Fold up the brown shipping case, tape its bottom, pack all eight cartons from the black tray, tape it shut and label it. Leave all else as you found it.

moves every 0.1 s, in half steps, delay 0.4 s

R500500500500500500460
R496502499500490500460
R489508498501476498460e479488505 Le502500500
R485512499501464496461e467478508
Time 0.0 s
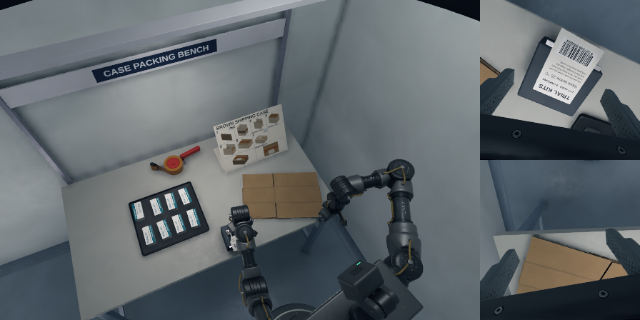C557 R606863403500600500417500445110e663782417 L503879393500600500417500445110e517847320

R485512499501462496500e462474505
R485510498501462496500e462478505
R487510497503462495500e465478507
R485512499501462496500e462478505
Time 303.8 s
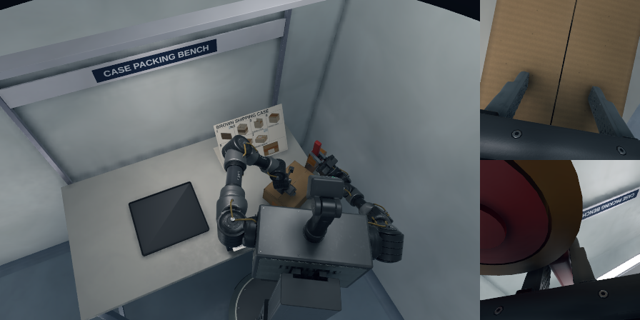C557 R599849495431463562430512430023e656840392 L569885457530591530570500429076e499783448

R499448506
R496458501499498502500
R488474493501498498500
R484492485505500495500
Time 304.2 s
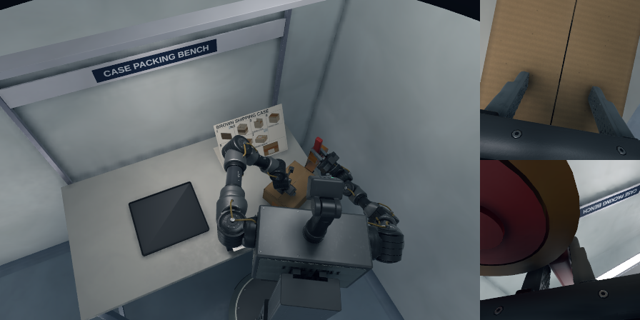C557 R599839495432463563430511430023e663837391 L569885457530591530570500429076e499783448

R482502484507500494500
R479510481509500494500
R479510481509500494500
R479512481507500494500
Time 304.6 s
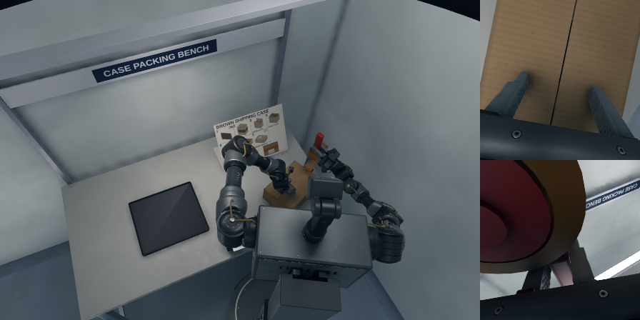C557 R598833494431463562430511429022e666836391 L569885457530590530570500429076e499783448

R482512484505500495500
R482514484504500493500
R481516482504500493500
R478518477503498495500
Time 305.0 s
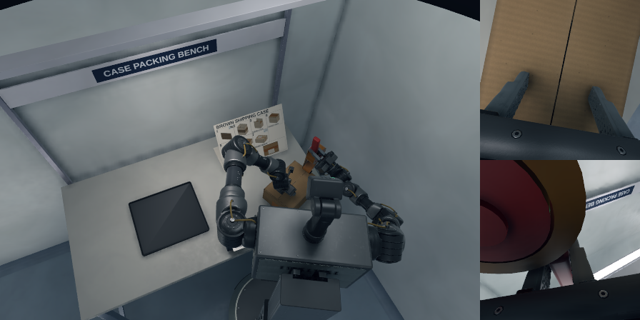C557 R593835489430462560431518430022e666837389 L569885457530590530570500429076e499783448

R472518472503498495500
R470518468501500496500
R470518470501500496500
R481516480
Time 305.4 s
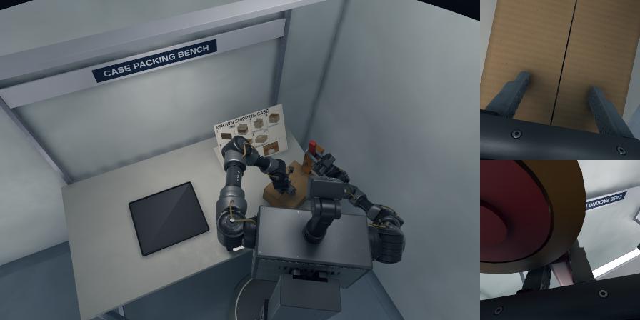C557 R590835485428463558432525432022e666837388 L569885457530590530571500429076e499783448

hold
hold
hold
R490518492498500499500 L502494500497502497460
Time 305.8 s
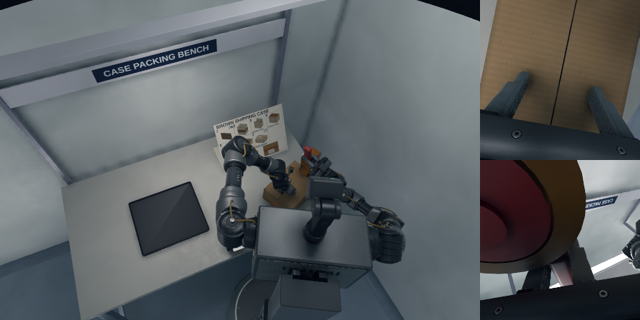C557 R584835479426463557433531433022e667839386 L569885457530590530571500429076e499783448

R481520482501500496500 L504476499496506491460
R475520475502500493500 L503462505495508487460
R475522473503498495500 L500462510494508485460
R475522473503498495500 L499468515494510485460
R475524475503500495500 L497476521495510487466
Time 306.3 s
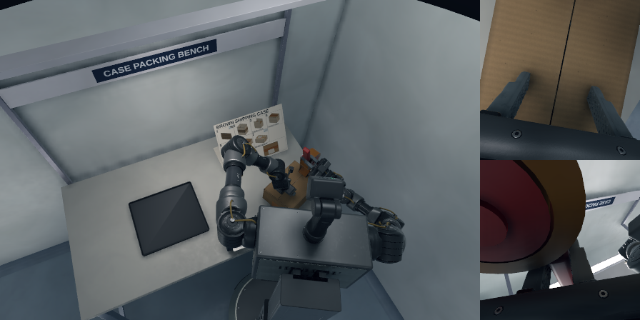C557 R583836478426464556433534434022e667839386 L569884456532590529570498428066e499783448

R476522477501500496500 L495484532495510487500
R475522475501500496500 L493488539495510487500
R475520473501498496500e497504495 L490494542493508487500
R473518474501498496500e497504497 L490496542494508485500
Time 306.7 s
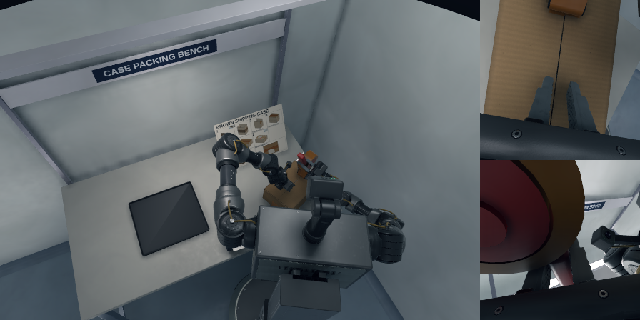C557 R577837473423465553436542436022e667839385 L569877458543587523564489424012e490779448

R475516473501500496500e495506495 L492498541494510485500
R475516473503500495500 L492498541495510487500
R477516475503500495500 L491494539495510487500
R477516473503500495500 L491494537495508487500
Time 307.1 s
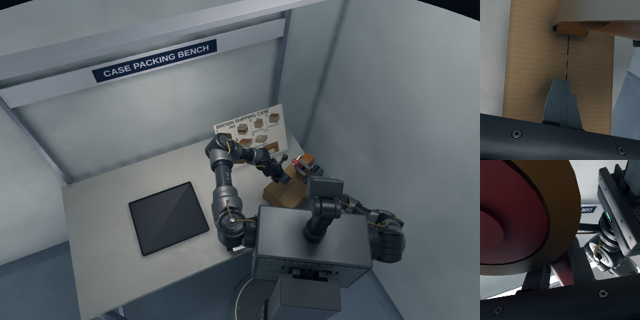C557 R572839467421467551439550439023e667839385 L567875467553583516557479420000e480780447

R471518466505500495500 L495494538495508487500
R465520459504498493500 L501498537495508487500
R460520456504498493500 L513502536496506491500
R458520457504500493500 L522504538499504494500
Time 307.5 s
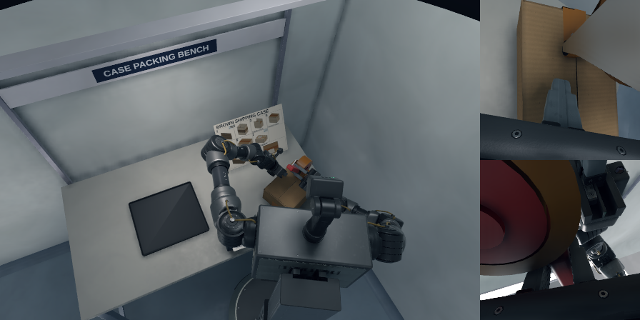C557 R567840462419468550442557442023e667840384 L565874475562578509549470418000e477782447

R457520457507500494500 L532504537
R457520457507498494500 L537508532
R457518457504498493500 L538508530
R456518455504500493500 L538508530
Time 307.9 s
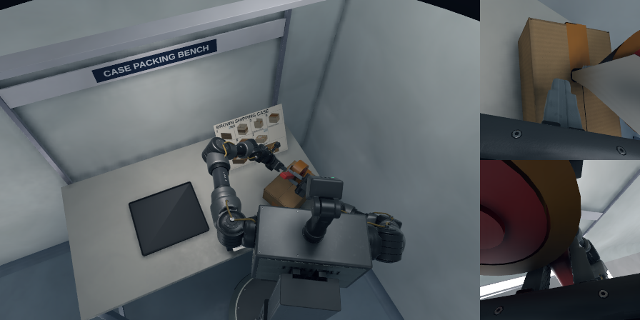C557 R559843454417471548446565446023e665841383 L567874483568574503542465416000e480785447

R456518455506500492500 L540508529
R458518457506500492500 L541508523
R461518458506500492500 L540508503
R463518460507500494500e480512495 L538508480
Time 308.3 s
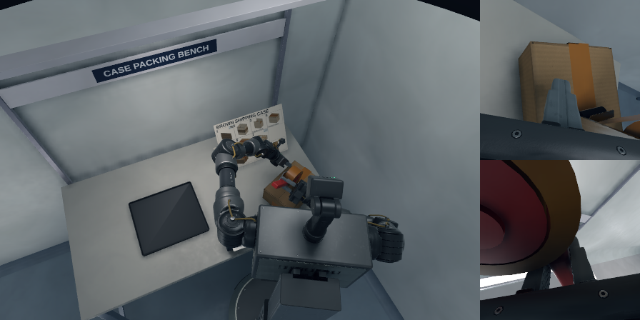C557 R551845446415473546451572451023e663843382 L574875489568573503542465416000e488788447

R462518462507498494500 L537510468
R462518464505498495500 L537510468
R464520463505500495500 L536514471
R464520462505500495500 L533518475
